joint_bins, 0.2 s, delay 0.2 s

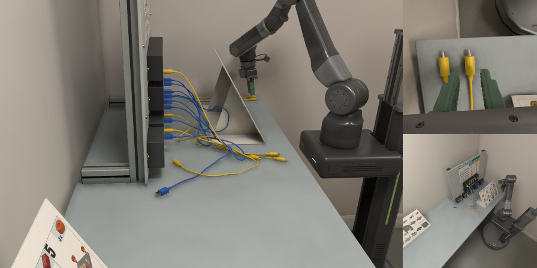R joints 50 44 83 -9 60 132, 309 -449 46, -18 -1 -98, -4 100 0, 27. Torso joints 437. Base. Camera 714 1318 613, -9 -91 -40, -100 9 2

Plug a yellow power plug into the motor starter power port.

129 130 130 128 124 131 62 128 128 128 128
